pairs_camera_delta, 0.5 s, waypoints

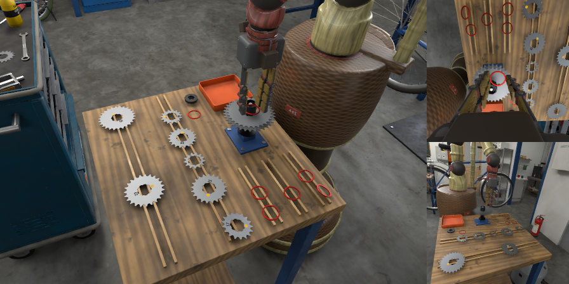R 97 -95 802, -3 71 70, -92 26 -30, 40. Base. Camera 668, 3 -70 -71

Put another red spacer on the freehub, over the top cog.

position x=+1 y=-25 z=+40 rotation rx=+0.6 ry=+0.1 rz=-0.1 grip=-6 | base forward=+0 left=+0 turn_left=+0.0
